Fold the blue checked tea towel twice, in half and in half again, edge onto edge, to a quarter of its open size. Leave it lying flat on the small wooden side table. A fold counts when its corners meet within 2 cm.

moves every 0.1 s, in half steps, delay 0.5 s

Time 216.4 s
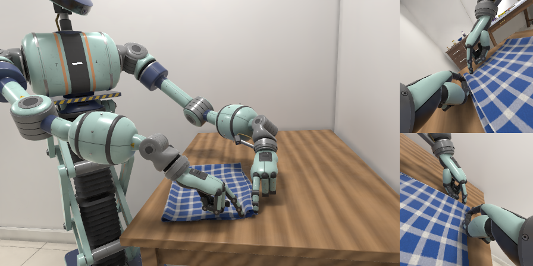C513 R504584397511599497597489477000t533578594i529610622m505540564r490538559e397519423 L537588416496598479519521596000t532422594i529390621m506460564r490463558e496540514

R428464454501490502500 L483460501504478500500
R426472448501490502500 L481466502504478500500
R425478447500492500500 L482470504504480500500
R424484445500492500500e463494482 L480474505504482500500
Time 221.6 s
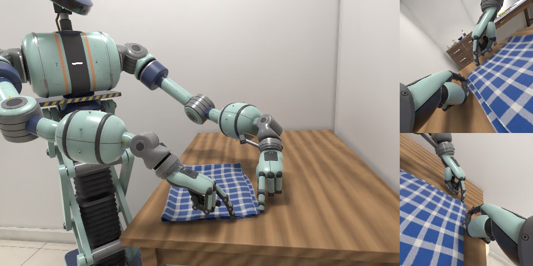C513 R499583395509600498597491477000t533578594i529610621m505540564r490538559e391518417 L540588416496598480519520596000t532422594i529389621m506460564r490463558e498537512

R494504507
R494510507 Li500506502
R494508507
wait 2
R494500505 Li499506502
hold
R496496506
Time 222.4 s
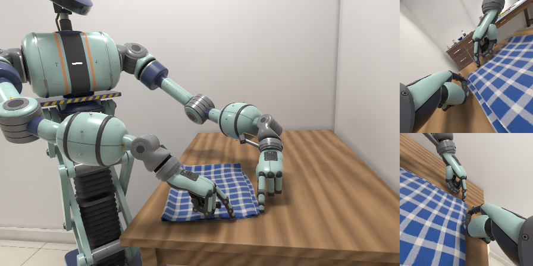C513 R499584396509600498597491477000t533578594i529610621m505540564r490538559e391519417 L540588415496598480519520596000t532422594i529389621m506460564r490463558e498537512

R496496506
R498496505 Li500506502
R498498505
R499496507
R499496507
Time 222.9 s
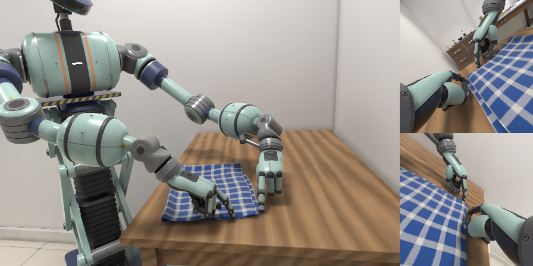C513 R499585396509600498597490477000t533578594i529610621m505540564r490538559e391519418 L540588415496598480519520596000t532422594i529390621m506460564r490463558e498537512

hold
R496496506
R498496505
Li499506502
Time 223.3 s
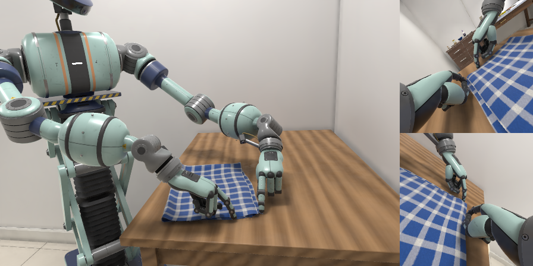C513 R500585395509600498597490477000t533578594i529610621m505540564r490538559e392519419 L540588415496598480519520596000t532422594i529390621m506460564r490463558e498537512

hold
hold
hold
R494496507499500498500
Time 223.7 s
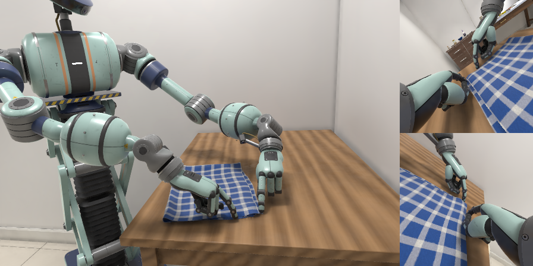C513 R501585395509600498597490477000t533578594i529610621m505540564r490538559e393519419 L540588415496598480519521596000t532422594i529390621m506460564r490463558e498537512

hold
R497496508
hold
R497494508
R496496506
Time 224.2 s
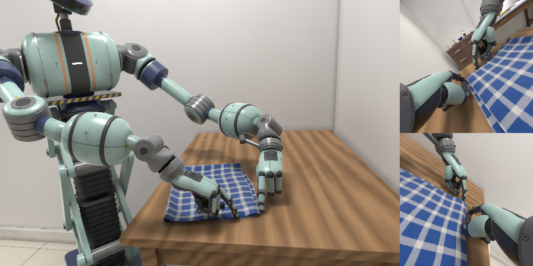C513 R501585395509600498597490477000t533578594i529610621m505540564r490538559e394519420 L540588415496598480519520596000t532422594i529390621m506460564r490463558e498537512

R497496508
R497496508
hold
R494496507500500500500 Li500506502
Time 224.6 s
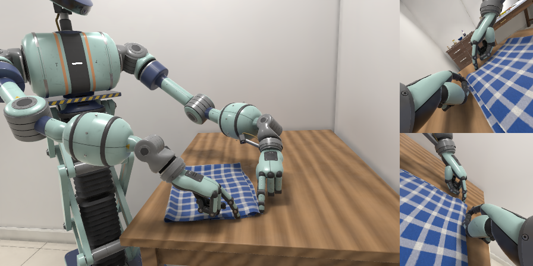C513 R502585396510599498597490477000t533578594i529610621m505540564r490538559e394519420 L540588415496598480519521596000t532422594i529390621m506460564r490463558e498537512

hold
hold
hold
R483472501500496500500 L500480509
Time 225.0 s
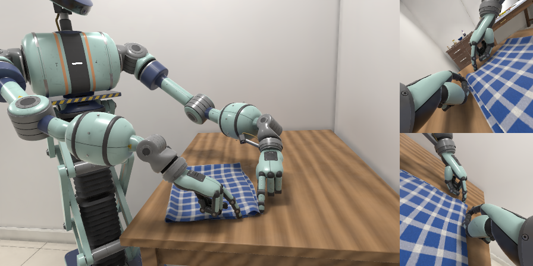C513 R503585396510599498597489477000t533578594i529610621m505540564r490538559e396519422 L540588415496598480519521596000t532422594i529390621m506460564r490463558e498537512

R471448494500492500500i501501500 L506458513
R451436479498490501500 L511442519i500501500
R434440467498488501500i500499500 L512440530i500496499
R421450453500488500500i499499500 L514448540i500495498
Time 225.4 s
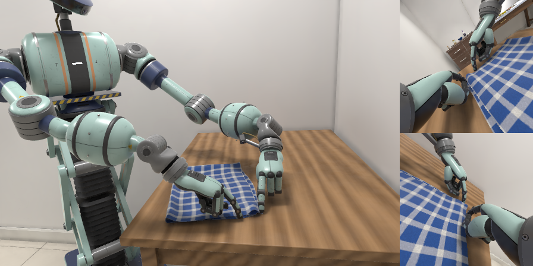C513 R503585396511599498597489477000t533578594i529610621m505540564r490538559e396519422 L540588415496598480519521596000t532422594i529390621m506460564r490463558e498537512

R418462445502490499500e446490463 L515458546i500496499
R415472440503492501500 L514466555
R415476436501492502500 L512472560
R418482436500490500500 L512478565
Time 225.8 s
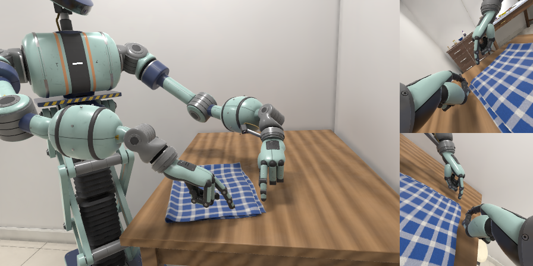C513 R498577393510599498598489482000t533578594i529611621m505540564r490538559e389517414 L542581417496598481519519596000t532422594i529396623m506460564r490463558e500536514

R421488439500492500500 L512482565
R431492446500494500500 L511488561
R442494456500494500500 L509492553
R456496467 L507496545
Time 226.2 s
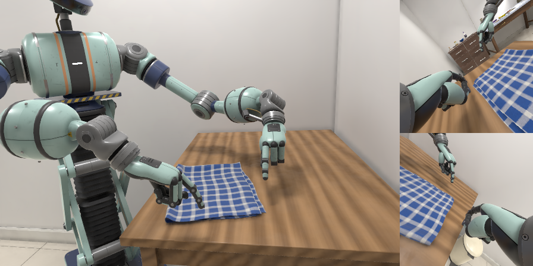C513 R479568379511599499599489490000t533578594i528610621m505540564r490538559e372514404 L546570428497598481519519596000t532422594i529390622m506460564r490463558e503535523

R469496477501498502500 L505496535
R483496488 L500498520
R493496499
hold
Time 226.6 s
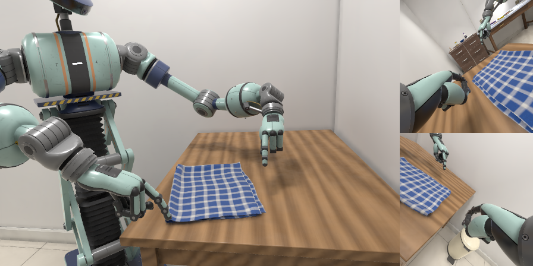C513 R464566365511599499599489496000t533578594i528610621m505540564r490538559e361514400 L548567441497598481519520596000t532422594i529390622m506460564r490463558e505536535

hold
hold
hold
L499496503
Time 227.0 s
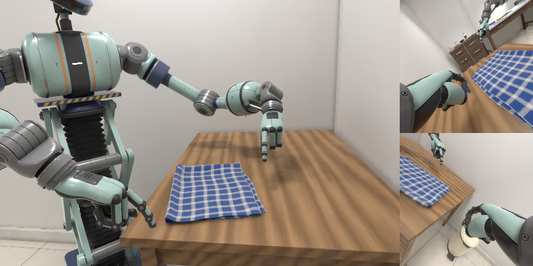C513 R459566360510599500599490498000t533578594i528610621m505540564r490538559e358514399 L550567447496598481519520596000t532422594i529390622m506460564r490463558e505536541

R497494503e528498503 Le504498474
Re525504502 Le506506475
R497496503e525512502 Le507512477
Re525518502 Le509516476
Re524520500 Le508520474
R497496503e522524501 Le510522473
Re524524500 Le511522475
